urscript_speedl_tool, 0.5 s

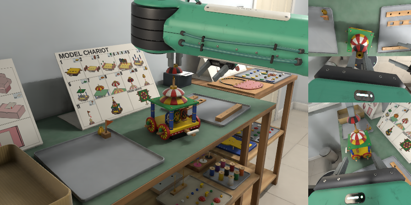R 198 254 1021, -69 54 -49, -58 0 81, 75. L 68 186 923, 1 100 0, 81 0 58, 23. Base. Camera 436, 0 33 94, 100 0 0

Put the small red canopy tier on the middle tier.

speedl(in_tool([0.000, 0.000, 0.000, 0.00, 0.00, 0.00]), a=5) # right
rq_move(82) # right
speedl(in_tool([-0.001, -0.003, 0.028, -0.01, 0.01, 0.00]), a=5) # left
rq_move(253) # left
set_base([0.000, 0.000, 0.000])
